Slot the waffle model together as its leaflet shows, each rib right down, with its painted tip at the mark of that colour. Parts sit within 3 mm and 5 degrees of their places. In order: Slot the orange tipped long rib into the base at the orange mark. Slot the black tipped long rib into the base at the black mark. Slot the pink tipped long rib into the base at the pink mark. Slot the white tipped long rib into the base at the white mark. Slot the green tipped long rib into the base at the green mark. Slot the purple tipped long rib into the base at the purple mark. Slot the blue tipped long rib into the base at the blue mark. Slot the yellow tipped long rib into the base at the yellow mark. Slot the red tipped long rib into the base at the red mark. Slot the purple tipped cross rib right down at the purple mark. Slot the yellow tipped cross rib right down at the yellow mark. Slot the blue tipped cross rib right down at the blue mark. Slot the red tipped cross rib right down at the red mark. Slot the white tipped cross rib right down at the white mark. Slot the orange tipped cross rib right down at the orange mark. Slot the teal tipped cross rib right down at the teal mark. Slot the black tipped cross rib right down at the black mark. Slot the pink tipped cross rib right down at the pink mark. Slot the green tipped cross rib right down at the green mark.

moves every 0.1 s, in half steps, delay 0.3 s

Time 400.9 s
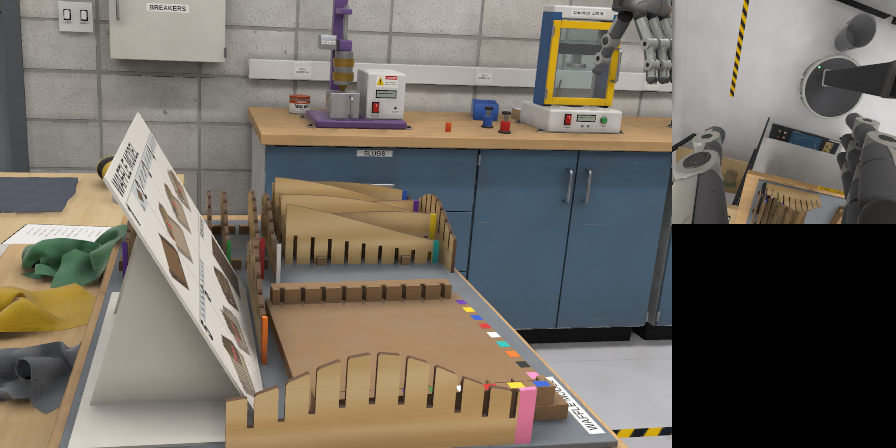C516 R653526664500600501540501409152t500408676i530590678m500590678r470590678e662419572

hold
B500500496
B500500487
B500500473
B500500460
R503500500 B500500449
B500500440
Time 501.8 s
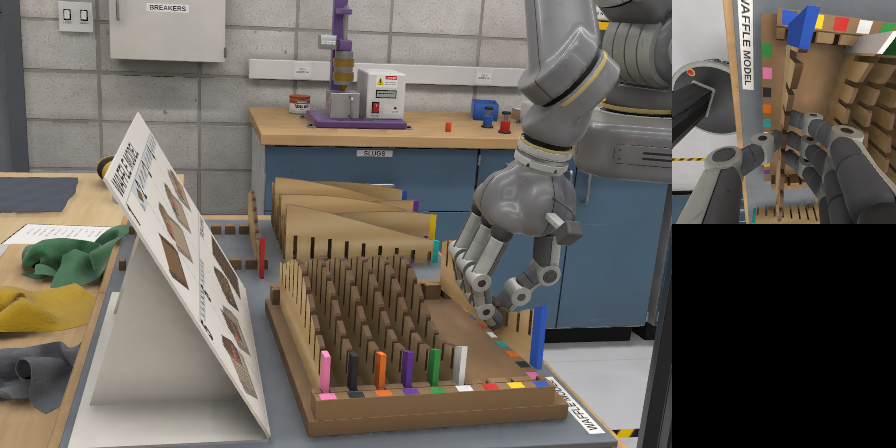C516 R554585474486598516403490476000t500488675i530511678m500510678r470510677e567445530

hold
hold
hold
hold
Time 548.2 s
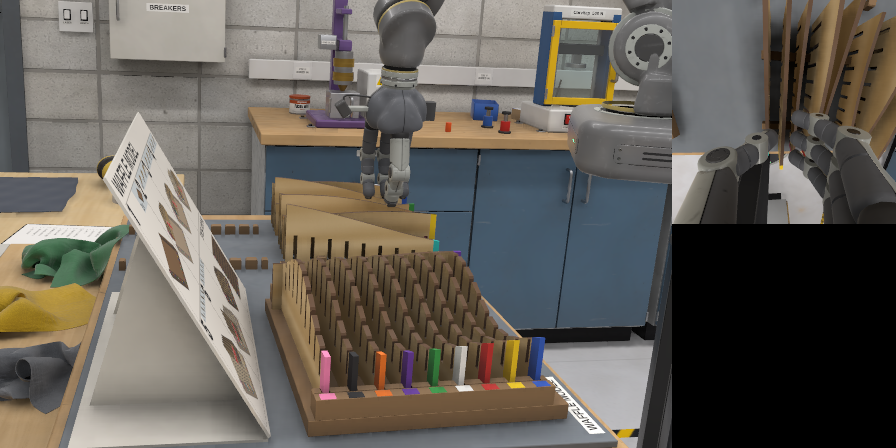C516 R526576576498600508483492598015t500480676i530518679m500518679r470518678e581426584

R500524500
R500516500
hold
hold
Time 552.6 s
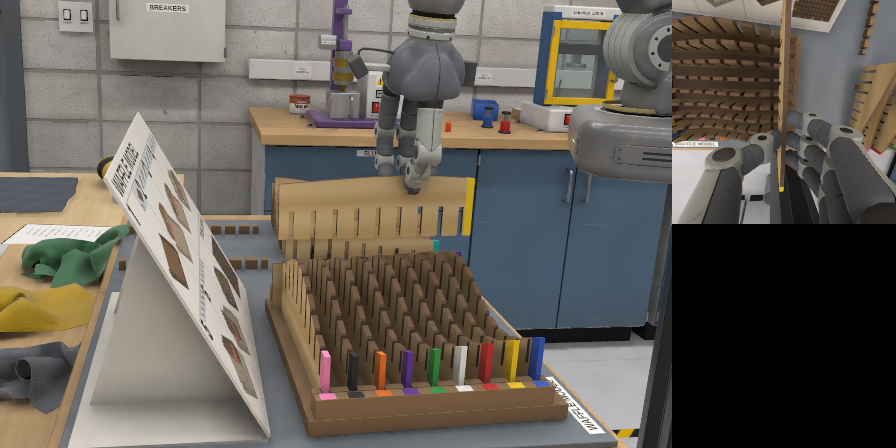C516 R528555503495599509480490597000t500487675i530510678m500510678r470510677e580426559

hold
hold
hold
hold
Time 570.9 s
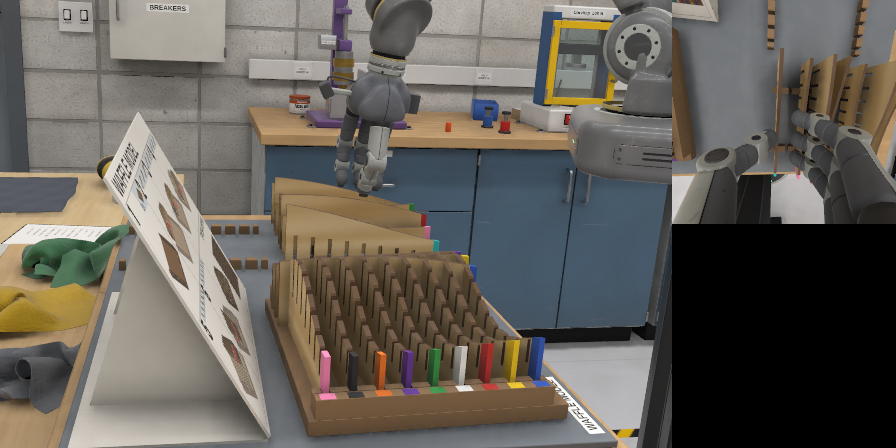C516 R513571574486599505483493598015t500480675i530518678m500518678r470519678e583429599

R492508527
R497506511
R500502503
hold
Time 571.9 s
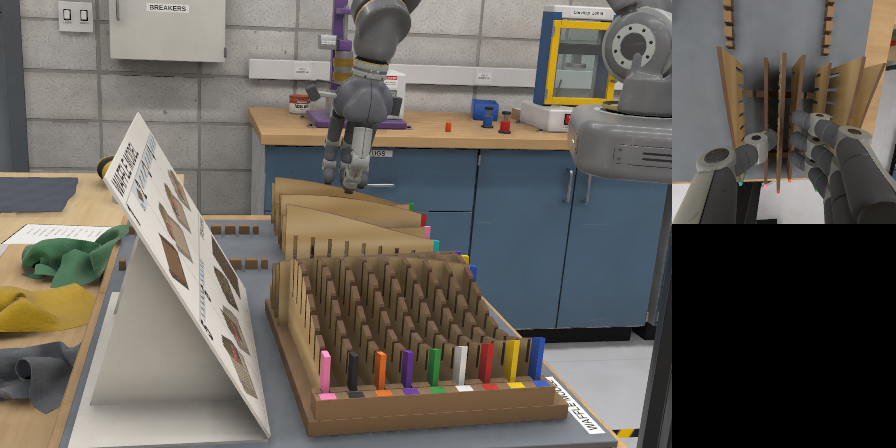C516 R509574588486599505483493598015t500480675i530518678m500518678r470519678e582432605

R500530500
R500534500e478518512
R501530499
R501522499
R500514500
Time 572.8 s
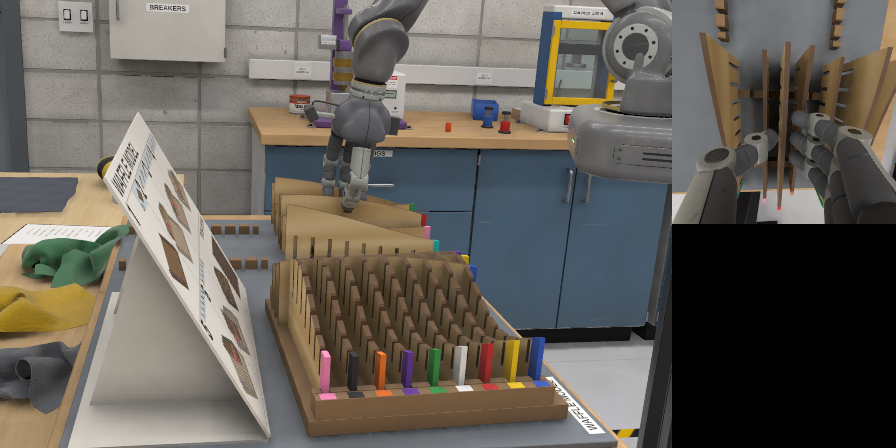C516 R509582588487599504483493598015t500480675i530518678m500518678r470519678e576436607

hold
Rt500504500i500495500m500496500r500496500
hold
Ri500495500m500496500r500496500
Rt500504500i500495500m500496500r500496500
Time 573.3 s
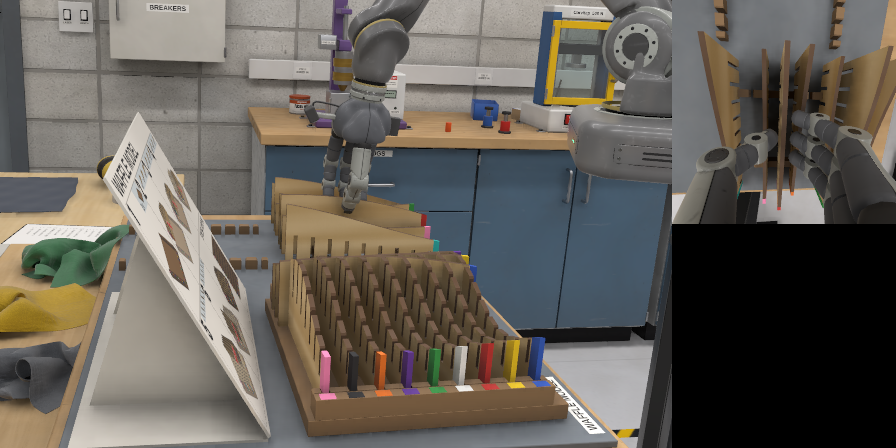C516 R509582588487599504483493598015t500480675i530518678m500518678r470518678e576436607

Rt500504500i500495500m500496500r500496500
Rt500504500i500495500m500496500r500496500
Rt500499500i500499500m500495500r500496500
Rm500495500r500495500
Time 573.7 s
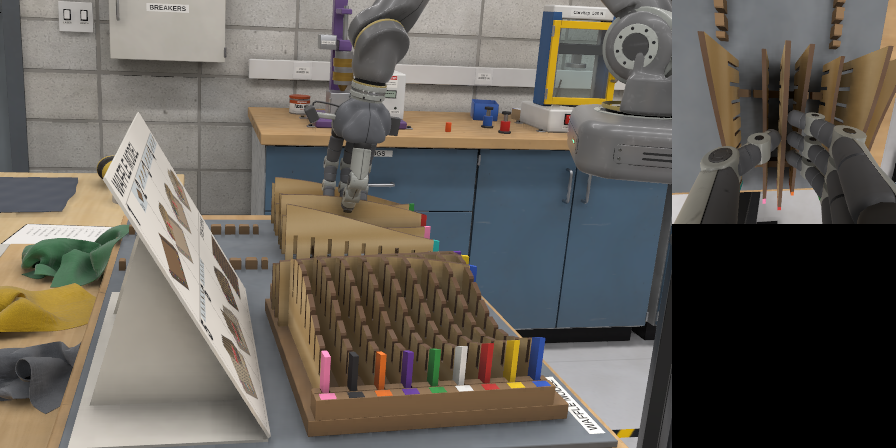C516 R509582588487599504483493598006t500484675i530512678m500514678r470514678e576436607

R500494500t500501500i500498499m500500499r500500499
R500486500t500513495i500493497m500496498r500496498
R500466500t500524489i500488495m500491496r500492496
R500440500t500530484i500484493m500486494r500487494
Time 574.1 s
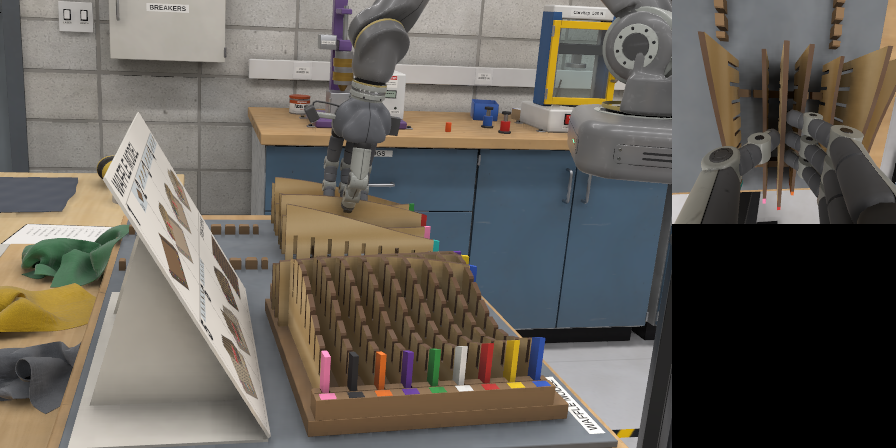C516 R509582588487599504483493598004t500483676i530511678m500510678r470510678e576436607

R500424500t500528485r500486494
R500420500
R497428500e546476494
R497444500
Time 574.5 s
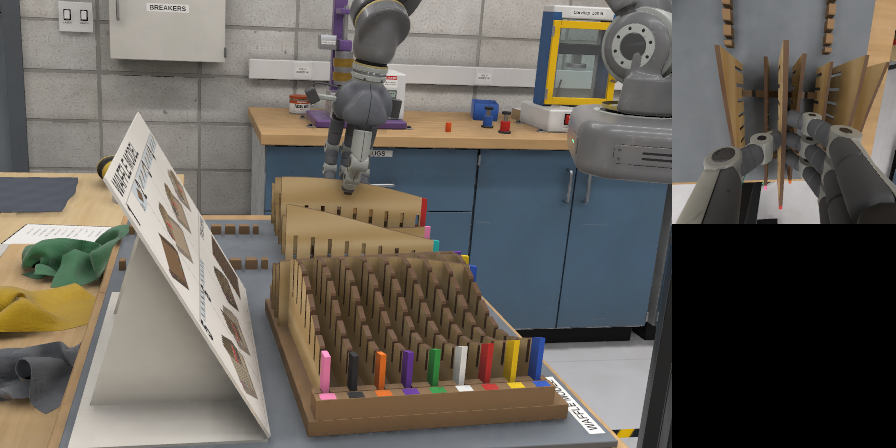C516 R509570588486599505484493598000t500487675i530509678m500510678r470511677e584430605

R499464501
R499478501
R500488500
hold
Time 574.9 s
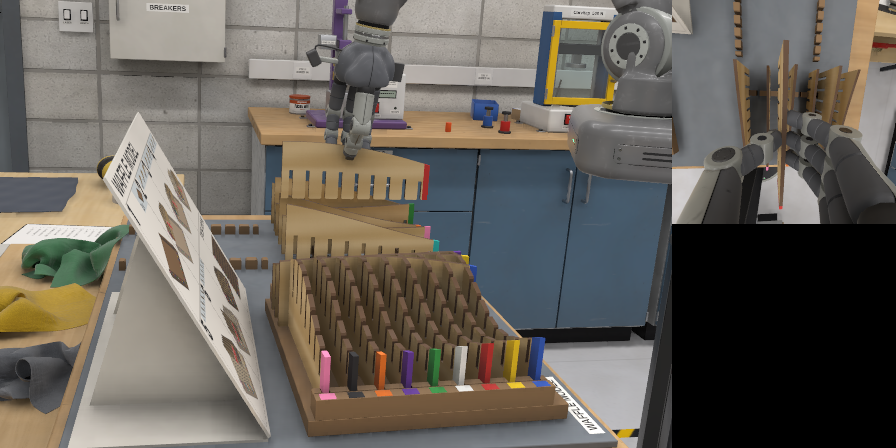C516 R509558588486599505484493598000t500487675i530509678m500510678r470511678e593426602

hold
hold
hold
R502492476
R505484449
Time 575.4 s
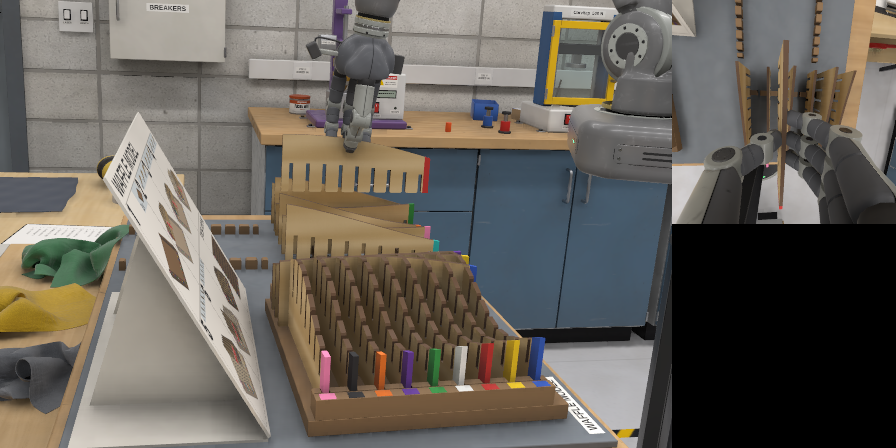C516 R509556588487599504483493598000t500487675i530509678m500510678r470511678e593425602

R509478421
R511474403
R509476397503498500500e497490462
R509482397
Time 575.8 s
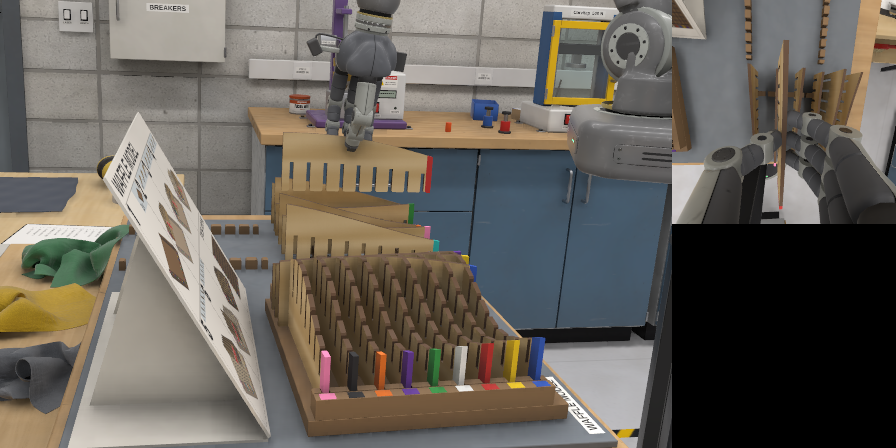C516 R510554581487599504484493598000t500487675i530509678m500510678r470511678e594424599

R507484398
R507484398
R509488397
R509492397e467508476
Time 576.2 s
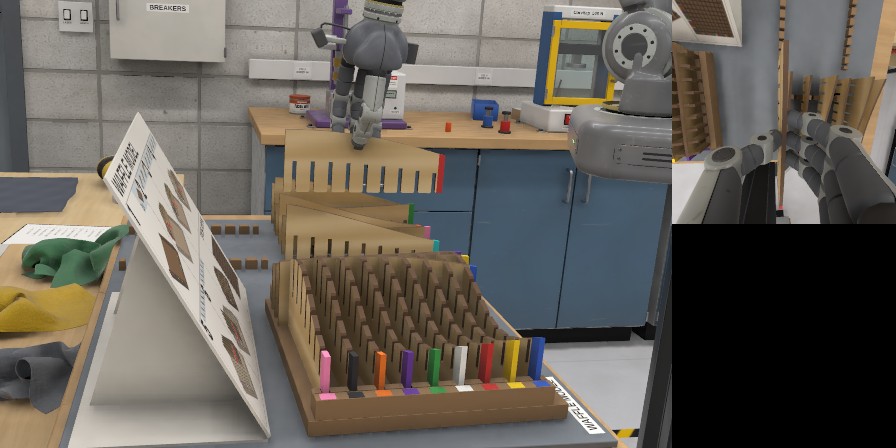C516 R512549558486599506483492598000t500487675i530509678m500510678r470511678e593422590

R507496396500498500500e461512476
R507498396e458516468
R507500396e456518464
R509500394e455522460
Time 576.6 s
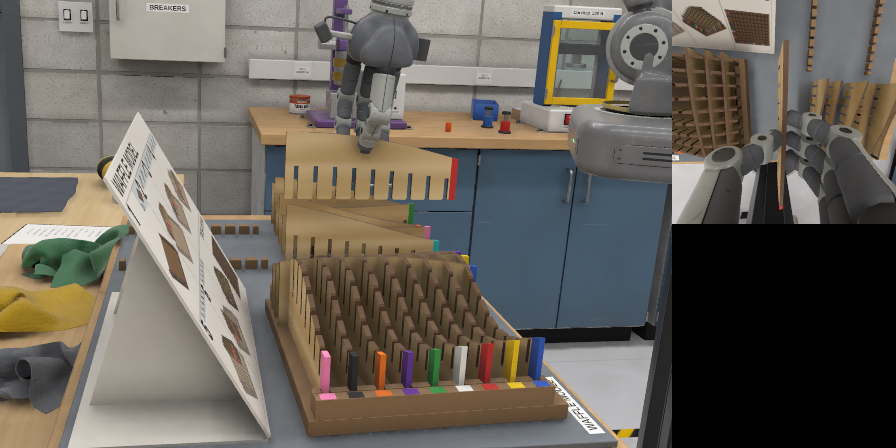C516 R514547535486599506483492598000t500487675i530509678m500510678r470511678e588423583

R509500397500500500500e457524456
R509500397e457526450
R507498398500498500500e460526447
R506498403e464526446
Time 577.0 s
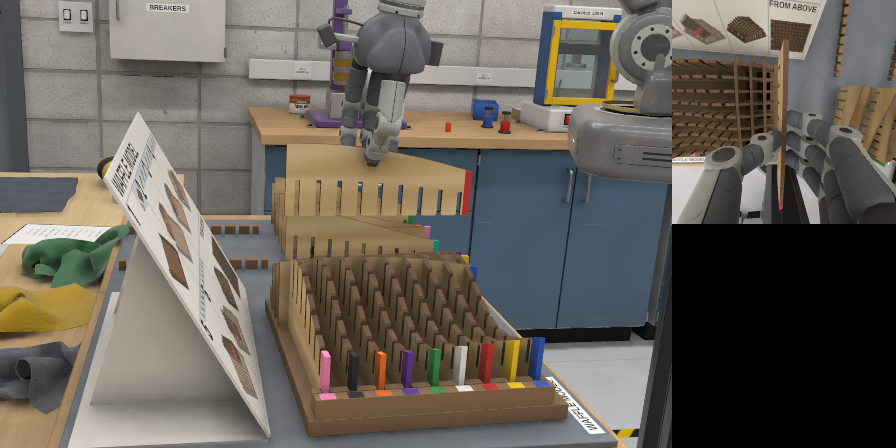C516 R516547511487599507482491598000t500487675i530509678m500510678r470511678e578427575

R506506421e471524453
R508514444e478522464
R506516471t500526486i500484493m500485493e485516478
R503514492e492508491
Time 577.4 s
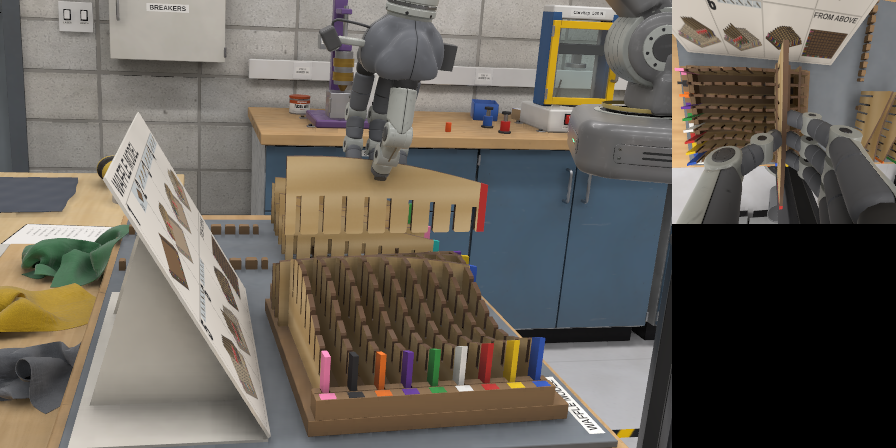C516 R517547490487599507481490598000t500487675i530509678m500510678r470511678e569433563

R501508499e496504498
Re499500499
hold
hold
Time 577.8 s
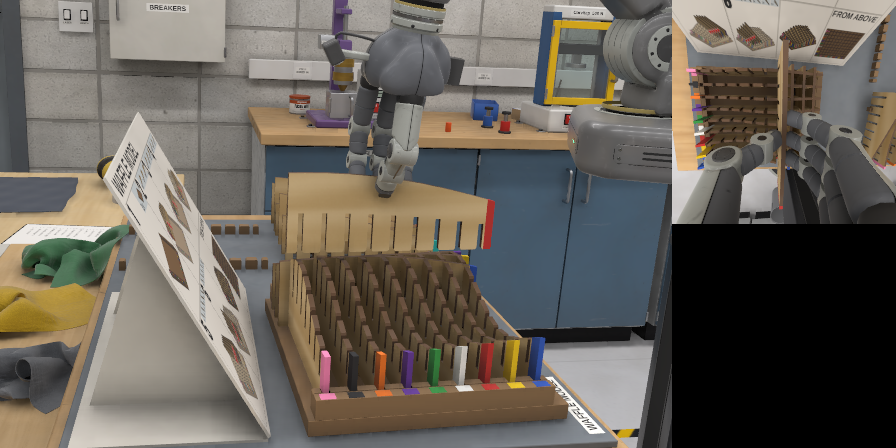C516 R518551484487599507481490598000t500487675i530509678m500510678r470511678e565436558

R500500503501500501500
hold
hold
hold
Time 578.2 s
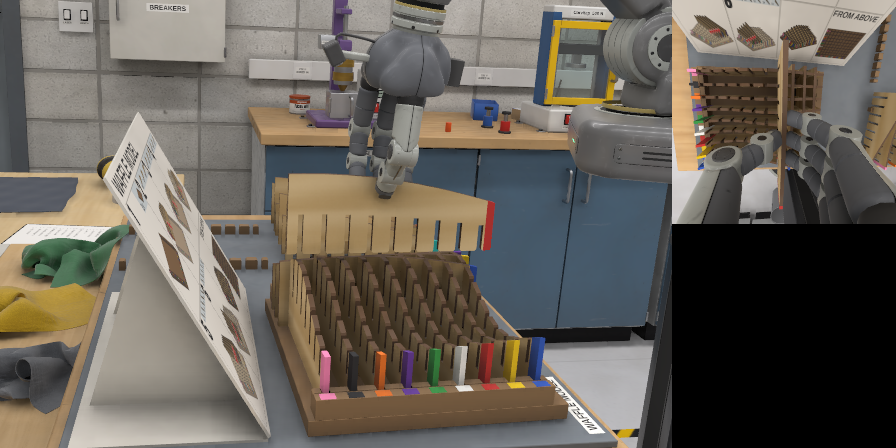C516 R518551484486599507481490598000t500487675i530509678m500510678r470511678e566436558

R500504500
R500514500
R501534501
R501548501
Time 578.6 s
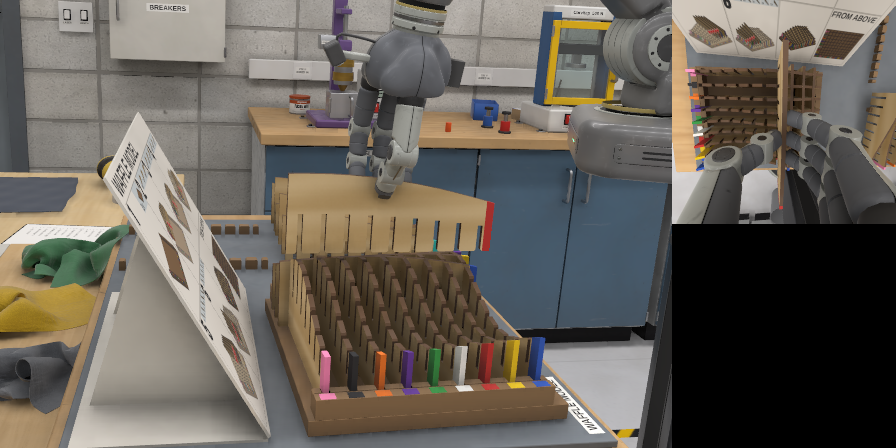C516 R518551484486599508481490598000t500487675i530509678m500510678r470511678e566436557

R500552500e478522491
R500546500e479522492
R500534500e485516492
R503524500e490510495
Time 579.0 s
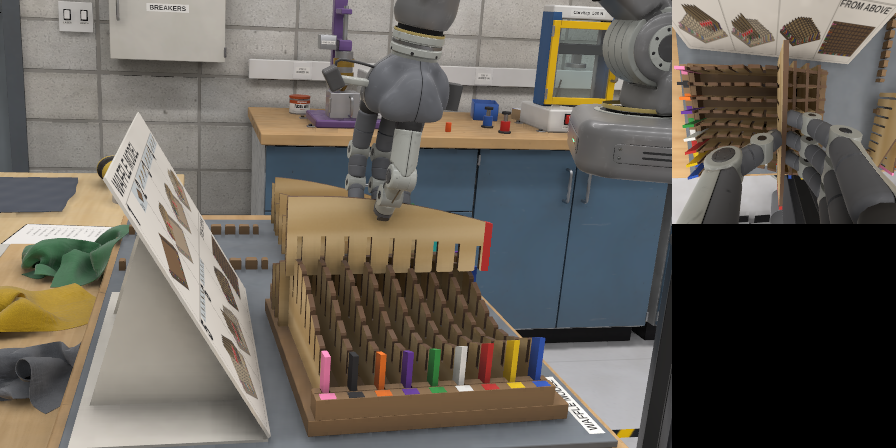C516 R518559484486599508481490598000t500487675i530509678m500510678r470511677e563438556

R503520500e492510494
R501522501501500501500e492510494
R499522501
R499522501
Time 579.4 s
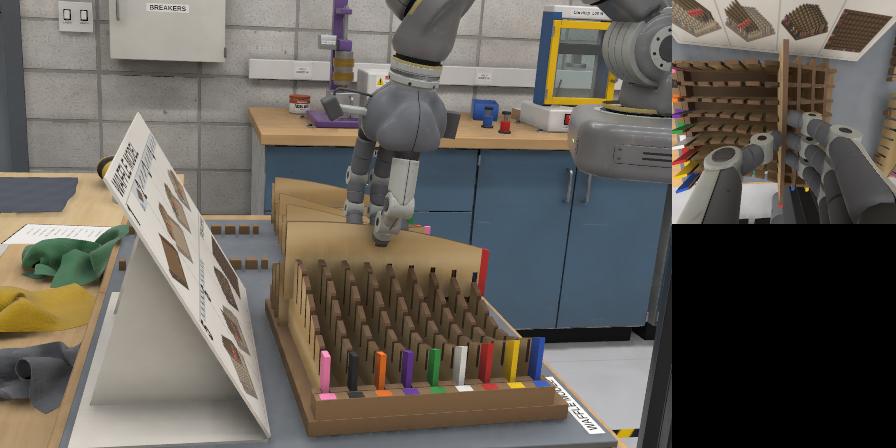C516 R518567484486599508481490598000t500487675i530509678m500510678r470511678e559443554

R500522500
R501520499
R500512500
hold
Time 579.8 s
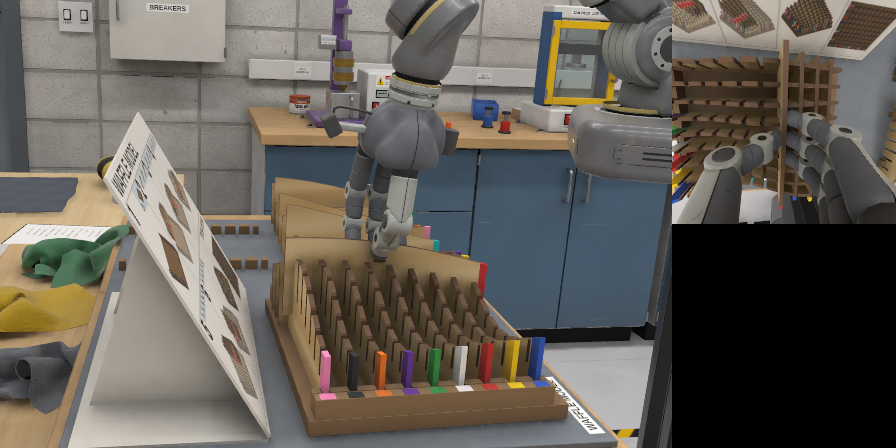C516 R518572484485599508482489598000t500487675i530509678m500510678r470511678e557445553

hold
Rt500520490i500488495m500489495r500489495
Rt500507497i500496498m500496498r500496498
Rt500499500i500501500m500501500r500501500
Rt500498500i500502500m500502500r500502500
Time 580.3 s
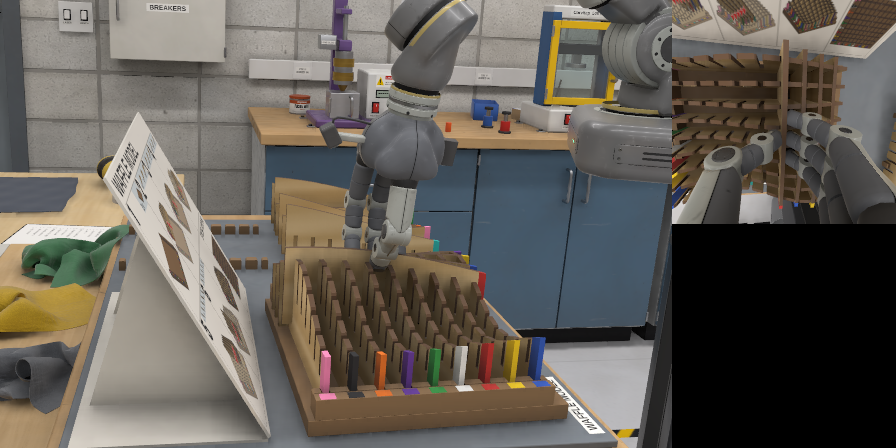C516 R518574484485599508482489598002t500486675i530510678m500511678r470512678e556446552

Rt500497500i500503500m500503500r500503500
Rr500503500
Rt500498500i500502500m500502500
Rt500499500i500503500m500502500
Ri500503500m500502500
Rt500499500m500502500r500501500
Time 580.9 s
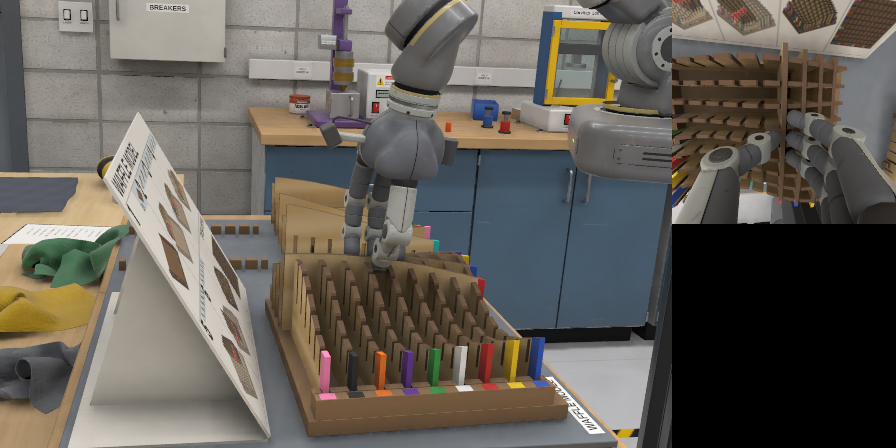C516 R518574484485599508482489598007t500483676i530513678m500514678r470515678e556446552

hold
hold
R501478504t500497500i500503500m500503500r500503500
R499458514
R495464548499500501500
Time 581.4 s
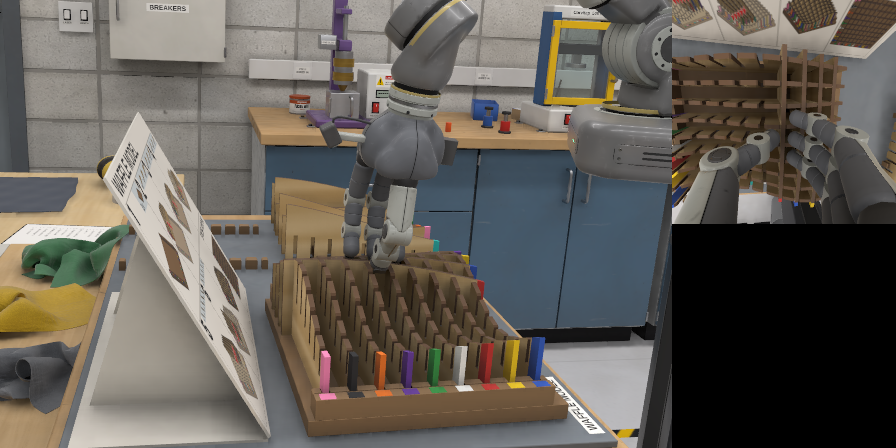C516 R518574484485599508482489598010t500482676i530516678m500516678r470516678e556446552

R489482583e523468560
R487494601499502501500e521472567
R488500603
R491502600499500501500
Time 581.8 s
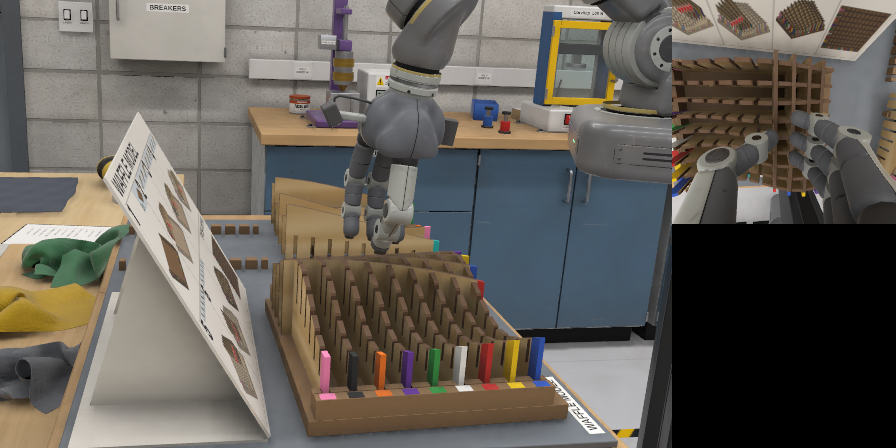C516 R517568488485598508481489598015t500480676i530518678m500518678r470518678e560441556

R490504601
R491502603
R490502601499502501500e529484552
R490500599e529486552
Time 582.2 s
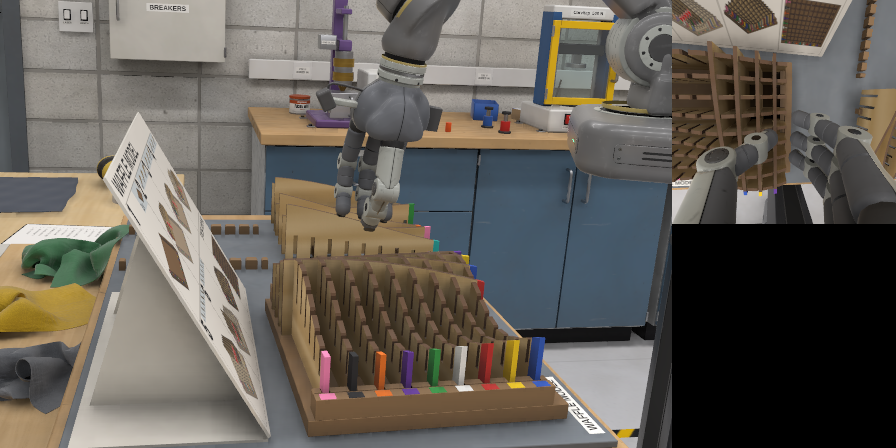C516 R515567511483598507482490598016t500479676i530518678m500518678r470519678e566435570

R491500603e530486548
R490502604499500501500e531488545
R490504601e529492544
R488504603500500503500e526496544
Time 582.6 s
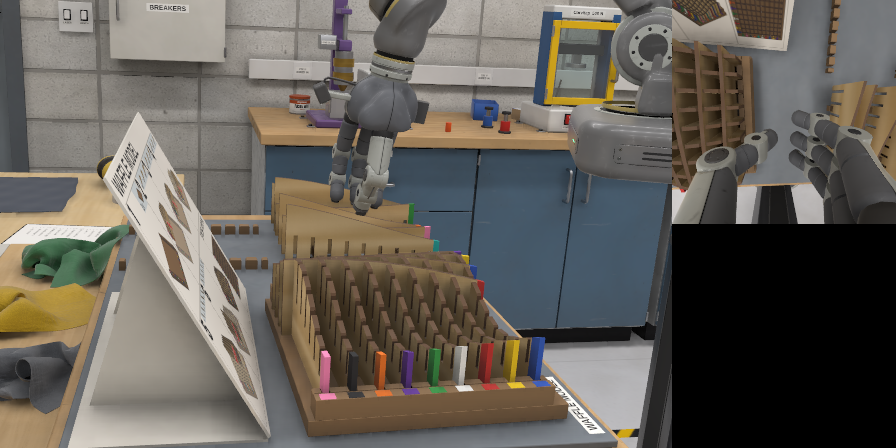C516 R512568536482598505483491598016t500479676i530518678m500519678r470519678e574430584

R490506601e524500544
R490506601e521502543
R491508600499502501500e521504543
R491506600e521504546
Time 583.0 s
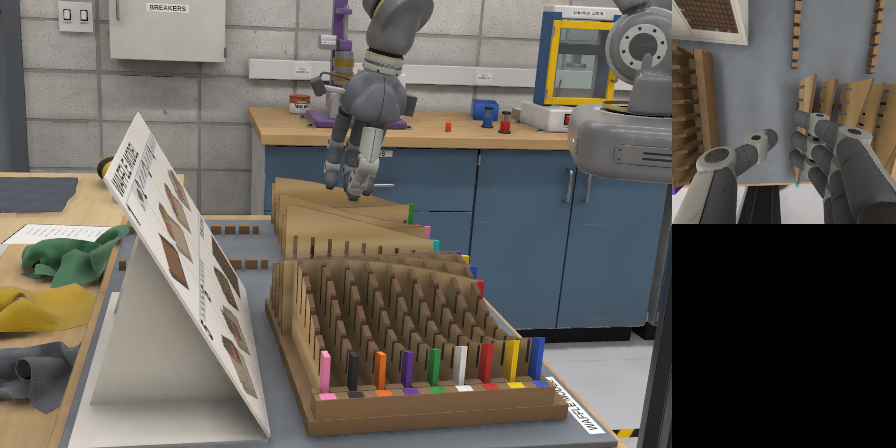C516 R510568556481598504483492598016t500479676i530518678m500519678r470519678e579429592

R490504601500500503500e521508546
R487506601500500503500e518512549
R488510600e513516550
R490510599499502501500e513518550
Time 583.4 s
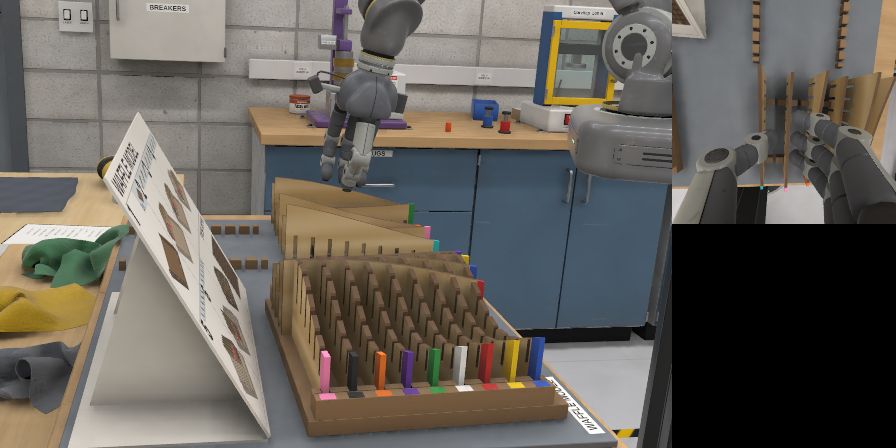C516 R508570581480598504483493598016t500479676i530518678m500519678r470519678e585430605

R491510597e516520550
R494510582500500503500e514520542
R496512558e509516530
R497510535e502510517
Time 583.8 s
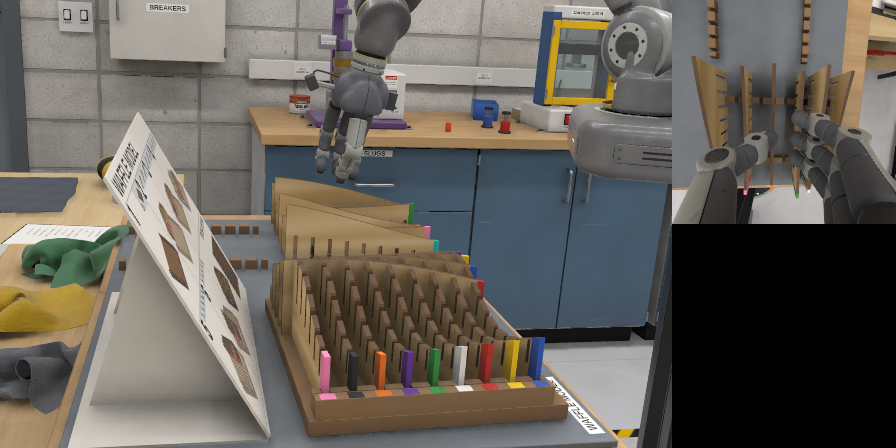C516 R505572603479598502484494599016t500479676i530518678m500519678r470519678e588435617

R499510517e498506507
Re499502501
hold
R500500500
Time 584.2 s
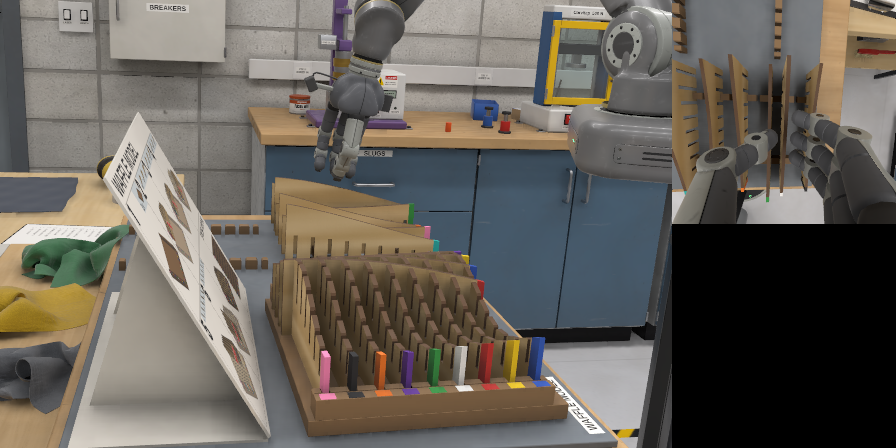C516 R504574614478598502484494598016t500479676i530518678m500519678r470519678e589437622

hold
hold
hold
R500512500
R501528499
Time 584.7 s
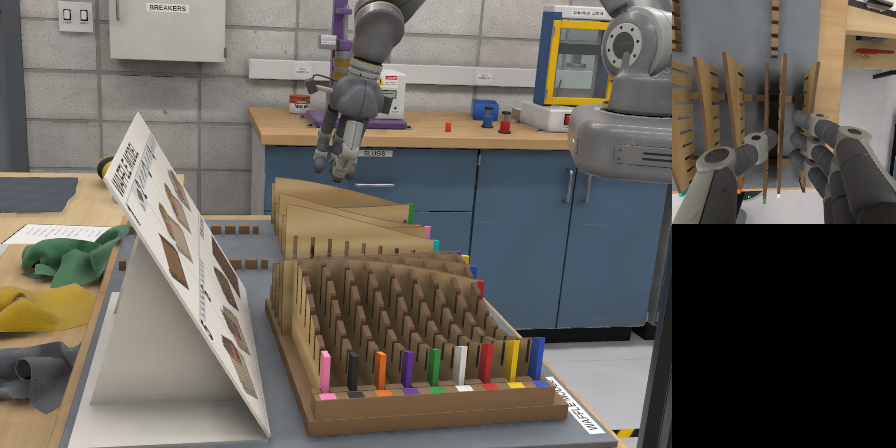C516 R504575615478598502484494598016t500479676i530518678m500519678r470519678e589438622

R501534499
R501530501
R500522500
R501514499
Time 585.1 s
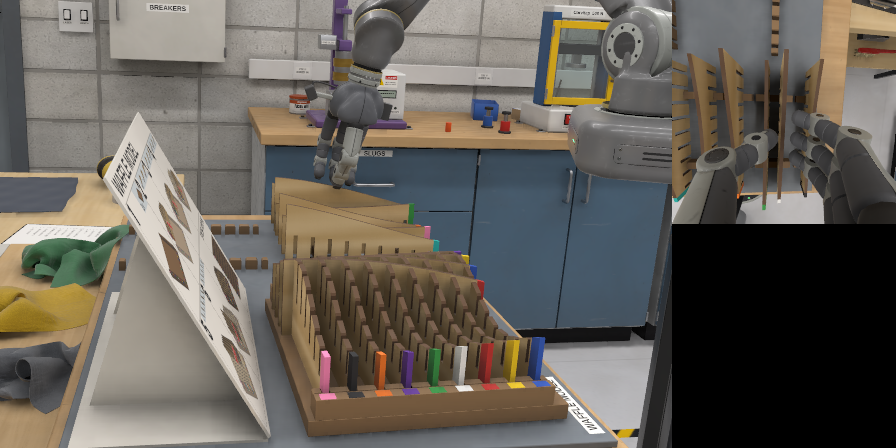C516 R504579615478598502484494599016t500479676i530518678m500519678r470519678e587439622

R499506499
hold
R500500500
hold
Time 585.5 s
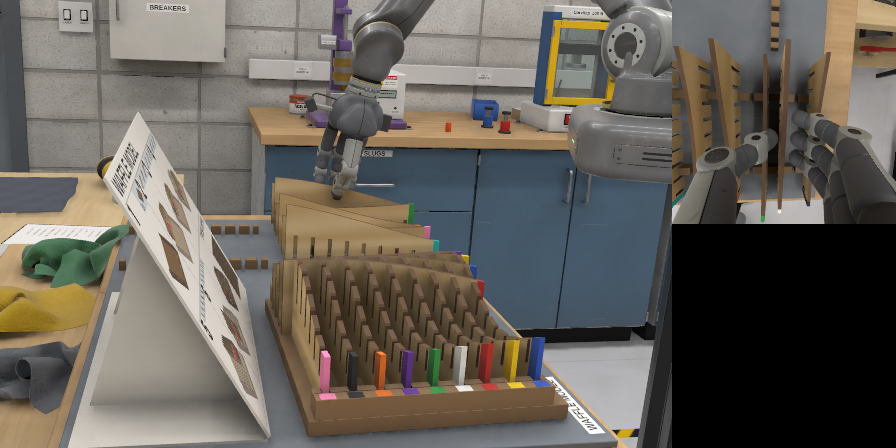C516 R504583615478598502484494599016t500479676i530518678m500519678r470519678e584441623

hold
Rt500504500i500496500m500496500r500496500
Ri500495500m500495500r500495500
Rt500505500i500495500r500495500
Rt500505500i500495500m500495500r500495500
Rt500504500i500495500m500495500r500495500
Rt500504500i500495500m500495500r500495500
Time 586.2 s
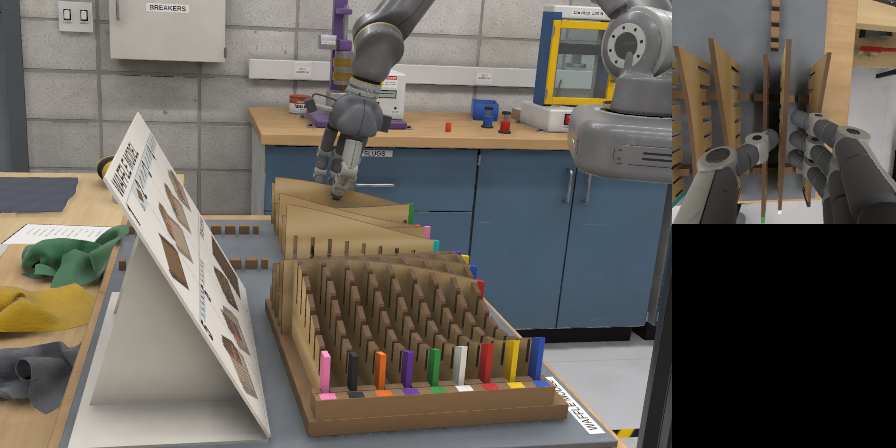C516 R504583615478598503484494598011t500481676i530516678m500516678r470516678e584441623

Rt500499500i500494500m500495500r500498500
Rt500510496i500495498m500495498r500495498
Rt500521490i500491495m500491495r500490495
Rt500530484i500487493m500487493r500486493
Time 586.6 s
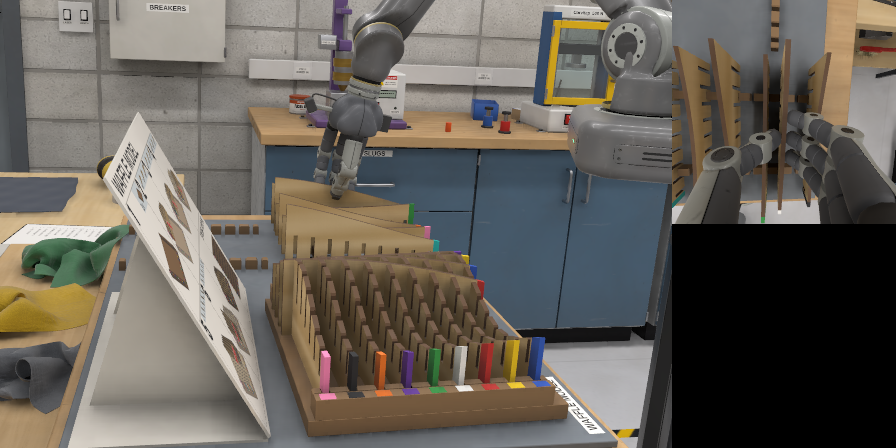C516 R504583615478598503484494598003t500485676i530511679m500511678r470512679e584441623

R500498500
R500488500i500485493m500486494r500485494
R499474499
R499448499
